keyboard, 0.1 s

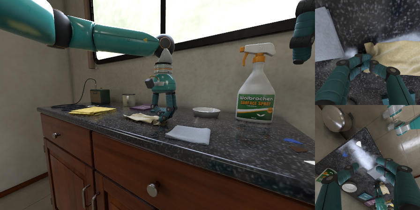R 216 -46 166, -5 99 15, -89 2 -46, 40, tips 0 -29 145, 12 28 147, -12 28 147. L 18 104 413, 0 100 0, -78 0 62, 0, tips 0 -1 139, 12 1 142, -12 -1 143. Head 33 8. Camera 941, 0 14 99, 100 0 0

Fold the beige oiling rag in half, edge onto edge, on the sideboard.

L> a1 r11 w1 thumb 0 -1 0 index 0 1 1 middle 0 2 0
